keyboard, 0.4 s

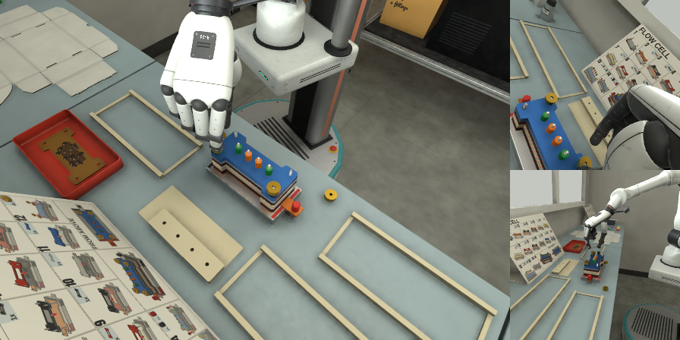R -54 423 384, 0 100 0, -16 0 -99, 19, tips 21 38 177, 21 95 178, 9 62 104, -14 57 94, -30 55 84. Base. Camera 561, 2 82 58, 100 -2 0

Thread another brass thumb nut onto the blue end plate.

> d97 r6 s27 q18 x1
